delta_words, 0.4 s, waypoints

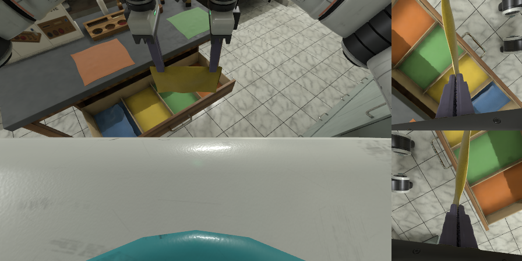R 59 320 382, 0 100 0, 0 0 100, 2. L -122 319 382, 0 100 0, 0 0 -100, 2. Base. Head 0 66. Camera 1262, 0 91 41, 100 0 0

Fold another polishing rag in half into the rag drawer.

R left 1 tipaway 0 close 1 L left 2 down 1 tipaway 0 close 1 B556505613
